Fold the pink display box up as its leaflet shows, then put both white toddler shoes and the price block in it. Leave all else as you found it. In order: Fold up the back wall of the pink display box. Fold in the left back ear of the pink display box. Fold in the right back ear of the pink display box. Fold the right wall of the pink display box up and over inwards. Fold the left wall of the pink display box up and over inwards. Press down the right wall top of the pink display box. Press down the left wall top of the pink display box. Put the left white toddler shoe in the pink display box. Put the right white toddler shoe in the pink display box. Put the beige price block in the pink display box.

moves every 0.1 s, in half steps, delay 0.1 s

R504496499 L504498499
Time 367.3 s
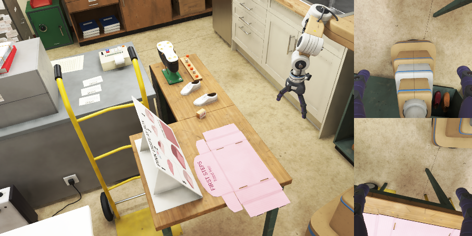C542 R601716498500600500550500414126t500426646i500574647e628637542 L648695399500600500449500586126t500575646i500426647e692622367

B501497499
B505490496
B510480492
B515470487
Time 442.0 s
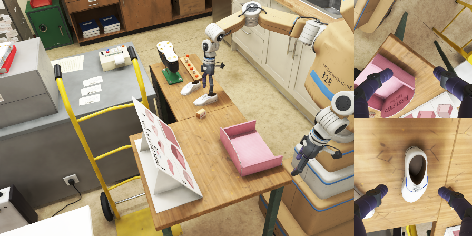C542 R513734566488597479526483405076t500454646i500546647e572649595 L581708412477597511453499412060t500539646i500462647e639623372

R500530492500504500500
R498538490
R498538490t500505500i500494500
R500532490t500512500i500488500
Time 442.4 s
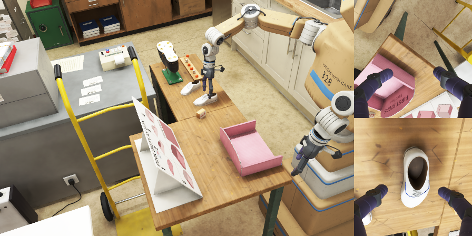C542 R512740564488597479525482405075t500454646i500546647e570653593 L581708412477597511453499412060t500539646i500462647e639623373

R501524494i500488500
R501510496t500512500i500488500
Rt500511500i500488500
Rt500505499i500494499
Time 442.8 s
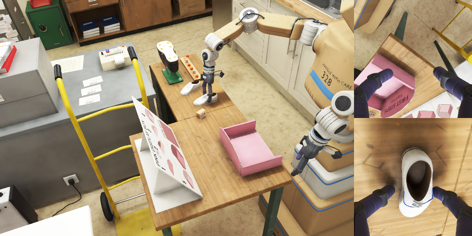C542 R511745563488597479525482405047t500468646i500532647e569655592 L581708412477597511453499412060t500539646i500462647e639623372

Rt500506498i500490497
Rt500508497i500486496
Rt500507498i500490497
Rt500507498i500491498
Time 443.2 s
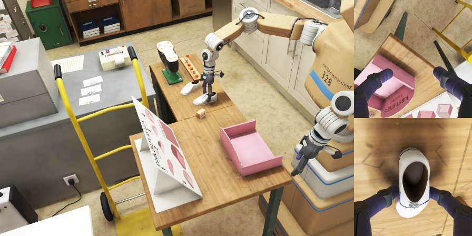C542 R511745563488597479525482405035t500473645i500525645e569655592 L581708412477597511453499412060t500539646i500462647e639623372

Rt500511497i500487497
hold
Ri500486497
hold
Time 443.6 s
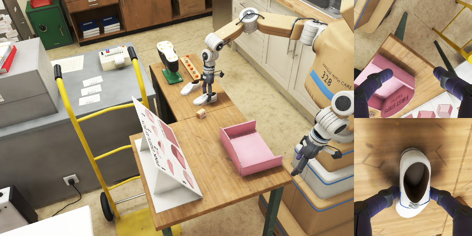C542 R511745563488597479525483405035t500474645i500525646e569655593 L581708412477597511453499412060t500539646i500462647e639623372

hold
R504496499
hold
hold
R506476497
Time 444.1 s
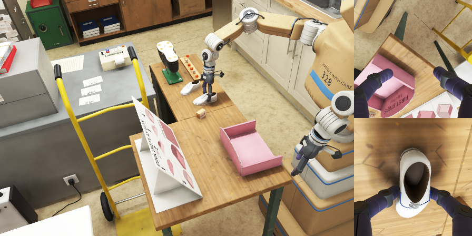C542 R512745563488597479525483405034t500474645i500525646e569655593 L581708412477597511453499412060t500539646i500462647e639623372

R507454495
R506432491
R509420484t500511497i500485495
R519422464500500500500t500513497i500483495
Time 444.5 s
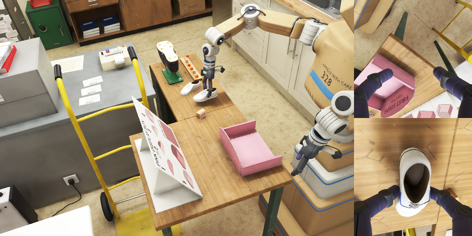C542 R512733561487597479525482405034t500474645i500525646e571649594 L581708412477597511453499412060t500539646i500462647e639623372

R532432443i500482494e502464491
R542454423e497472484
R550478409t500513496e492484481
R553490404500498500500
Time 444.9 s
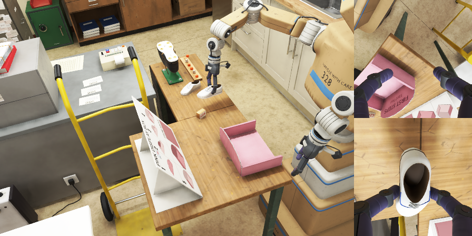C542 R520724547487597479525483405034t500475646i500525646e571644593 L581708412477597511453499412060t500539646i500462647e639623373

R553494404
R553494404
R551492407498498498500
R553492406
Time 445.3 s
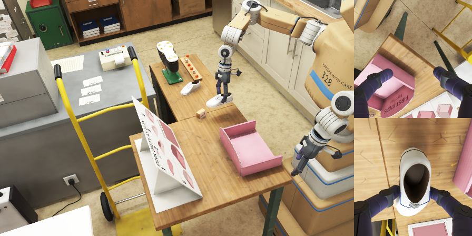C542 R530723526487597479526483405034t500475646i500525646e568643585 L581708412477597511453499412060t500539646i500462647e639623373

R552492409e480488437
R551492405500498500500e480486427
R549494405e482488420
R543496404
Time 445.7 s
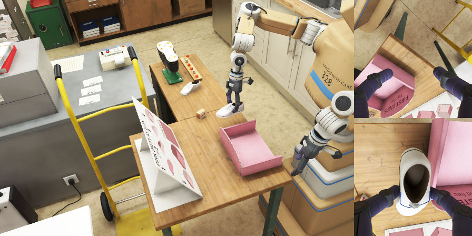C542 R540722506487597479527483405034t500475646i500525646e563640570 L581708412477597511453499412060t500539646i500462647e639623373

R538498403
R534502400
R529502399
R529502397
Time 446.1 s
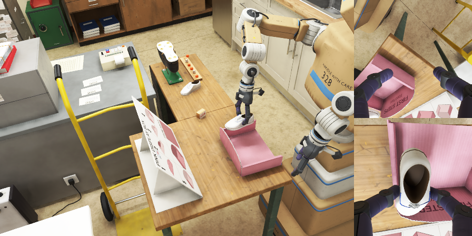C542 R547723485488597479527483405034t500475646i500525646e562640550 L581708412477597511453499412060t500539646i500462647e639623373

R529504399
R526506403e522508404
R527516407e528512405
R521540431
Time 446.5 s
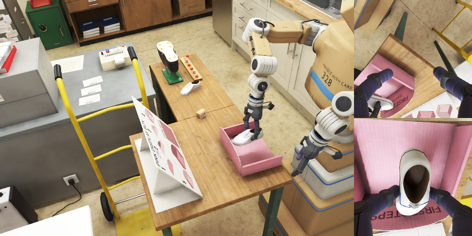C542 R552725463488597480527483405034t500475646i500525646e567642529 L581708412477597511453499412060t500539646i500462647e640623373

R512566457
R504572481
R503562495
R502548502
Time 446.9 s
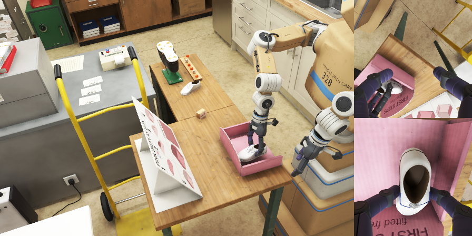C542 R554739456488597479527483405034t500475646i500525646e568652521 L581708412477597511453499412060t500539646i500462647e639623373

R503532504t500510497i500486496
R501516504t500503499i500495499
Rt500499500i500501500
R501498504t500497500i500503500
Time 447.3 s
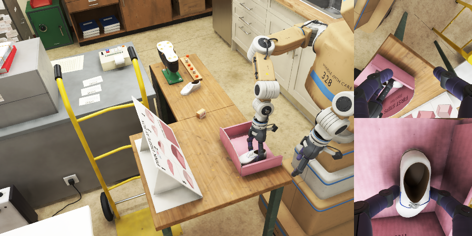C542 R554744456488597479527483405036t500473646i500526646e568655521 L581708412477597511453499412060t500539646i500462647e640623373

Rt500495500i500505500
Rt500490500i500509500
Rt500493500i500508500
Ri500505500
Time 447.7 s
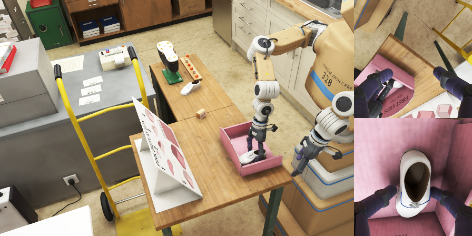C542 R554744456488597479527483405052t500465646i500534646e568655521 L581708412477597512453499412060t500539646i500462647e640623373

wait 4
R501498504
R501498506
R501498506
hold
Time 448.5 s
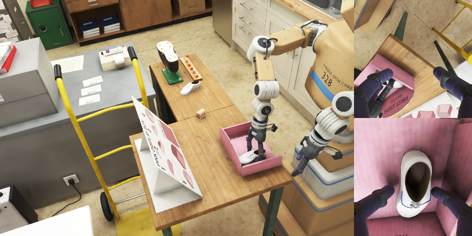C542 R554744457488597479527483405055t500464646i500535646e568655521 L581708412477597512453499412060t500539646i500462647e640623373

hold
R502472502
R501442504
R499418506
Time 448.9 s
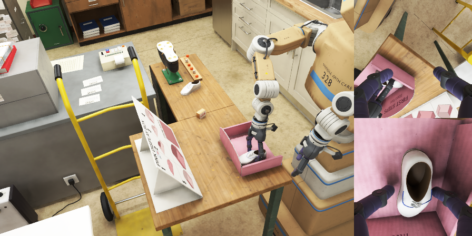C542 R554741457488597479527483405055t500464646i500535646e568652522 L581708412477597512453499412060t500539646i500462647e640623373

R498410513t500494500i500506500e503440516
R490426543499496504500t500489500i500511500
R478450576500494508500
R470474596498494511500
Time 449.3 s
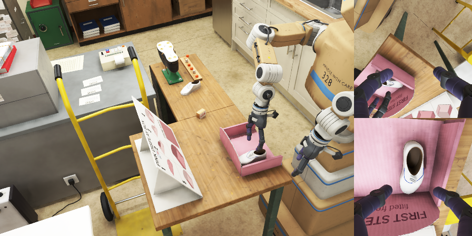C542 R552725463485596478529483406069t500456646i500542647e565641532 L581708412477597512453499412060t500539646i500462647e639623373

R467488602498492513500
R467494604500492512500e486490598
R469494604500492512500
R470494606500492512500
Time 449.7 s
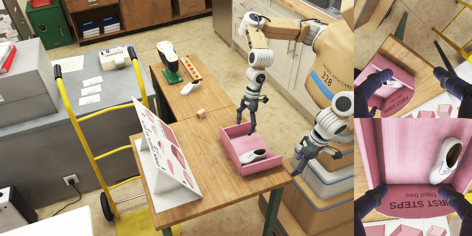C542 R545722484478595476535485408076t500454646i500546646e562639555 L581708412477597512453499412060t500539646i500462647e640623372

R467496604500494512500
R468496606498494513500
R467494604498492513500
R467494604499492515500e532512604
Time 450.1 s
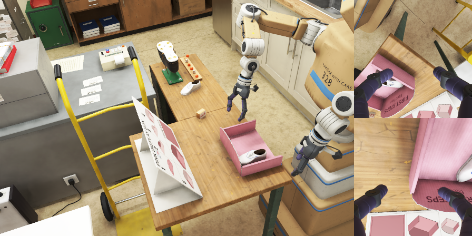C542 R537722509470591473543488410076t500453646i500546646e565641579 L581708412477597512453499412060t500539646i500462647e640623372

R467494602501494514500
R469494602500494512500
R467494604498492513500
R469496602499492515500
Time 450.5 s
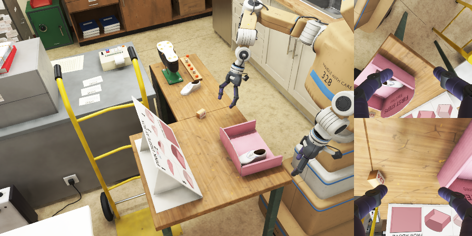C542 R530721528464588471548491413076t500453646i500546646e576646600 L581708412477597511453499412060t500539646i500462647e639623372

R469496604500494512500
R467498604500496510500
R466500600500496510500
R468504600500496508500
